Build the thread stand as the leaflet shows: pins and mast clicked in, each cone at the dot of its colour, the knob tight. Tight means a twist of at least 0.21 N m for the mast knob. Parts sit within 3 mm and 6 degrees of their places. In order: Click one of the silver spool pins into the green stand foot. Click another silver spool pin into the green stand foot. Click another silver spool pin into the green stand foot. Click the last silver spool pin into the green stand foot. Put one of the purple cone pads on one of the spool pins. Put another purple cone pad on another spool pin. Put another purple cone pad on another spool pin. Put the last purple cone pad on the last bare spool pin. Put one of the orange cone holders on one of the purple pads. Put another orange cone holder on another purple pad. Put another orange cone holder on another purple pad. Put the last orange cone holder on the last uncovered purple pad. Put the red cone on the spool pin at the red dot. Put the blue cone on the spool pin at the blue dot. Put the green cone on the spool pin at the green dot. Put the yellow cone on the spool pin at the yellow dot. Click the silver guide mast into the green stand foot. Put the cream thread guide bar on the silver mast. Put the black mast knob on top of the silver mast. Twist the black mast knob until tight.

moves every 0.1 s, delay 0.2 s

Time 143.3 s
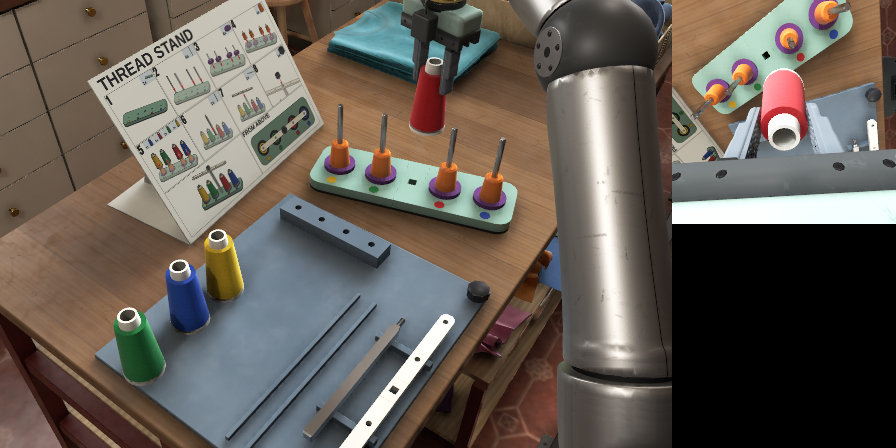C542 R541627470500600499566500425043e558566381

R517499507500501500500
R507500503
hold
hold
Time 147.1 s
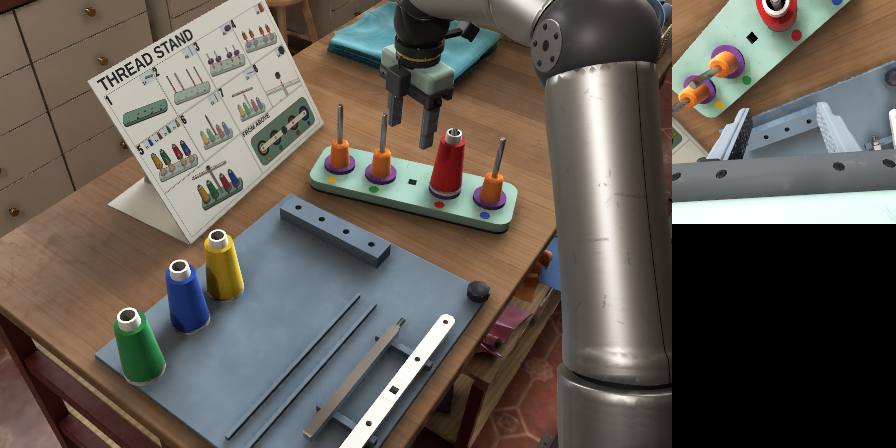C542 R528644458501600500559500419064e555561375

R457497470499503500500
R457499471499503501500
R457500471500503501500
R457501470500503500500
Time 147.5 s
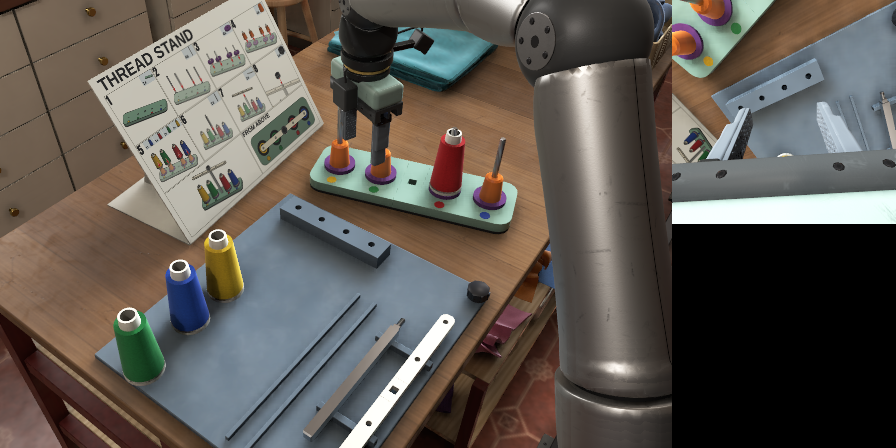C542 R510642445501600500555500417064e549556368

R457503470500503500500
R457505471500503500500
R457506471500503500500
R457507470500503500500
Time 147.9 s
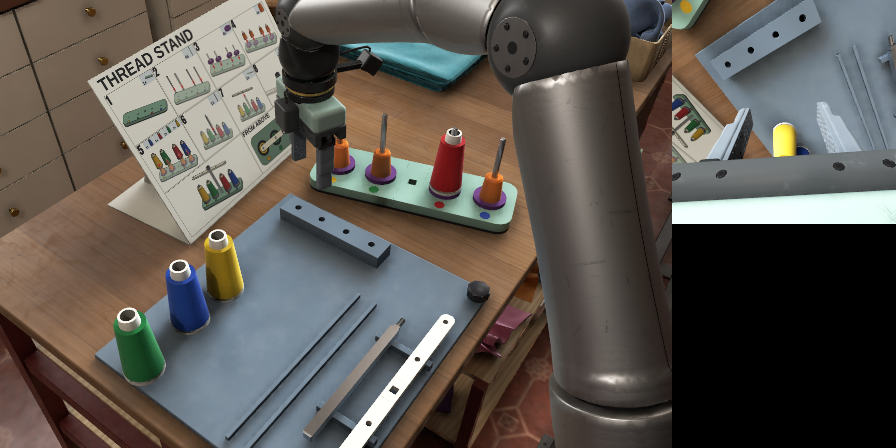C542 R491642431500600500551500414064e542554362

R458508470500503500500
R458510471500503500500
R458511472500503501500
R460512472500503501500
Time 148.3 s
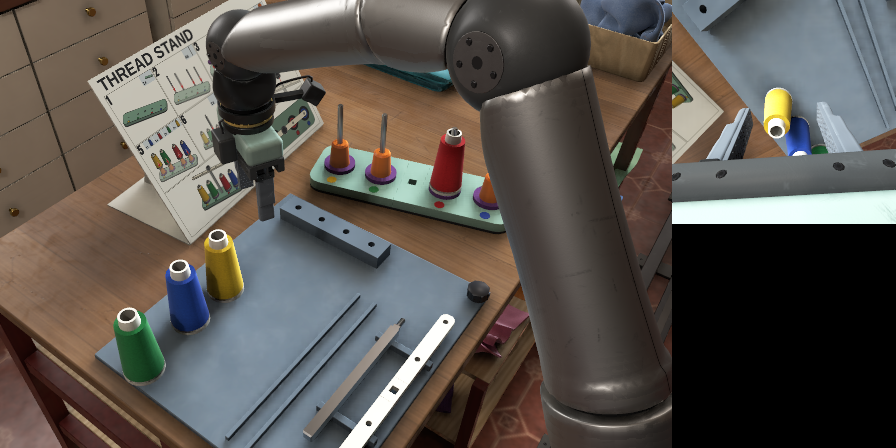C542 R473645418500600500547500412064e533555359

R462512474500503500500
R469510479500502500500
R480508486500501500500
R490504493
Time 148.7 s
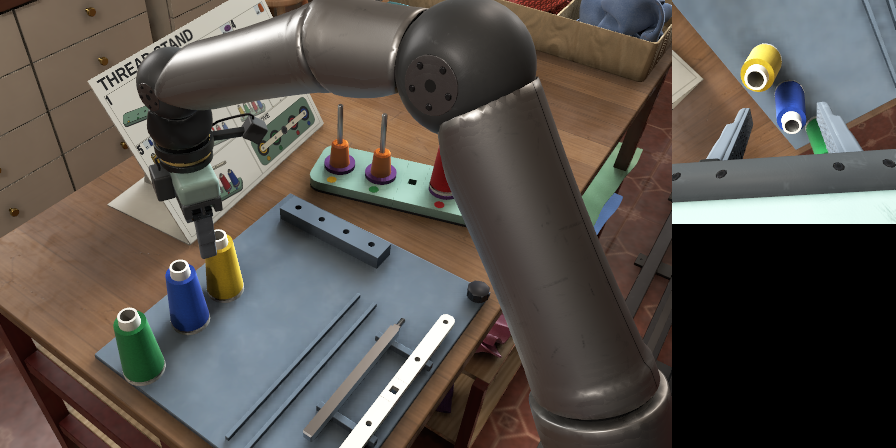C542 R455650405500600500542500409064e524558357

hold
R499500500
hold
hold
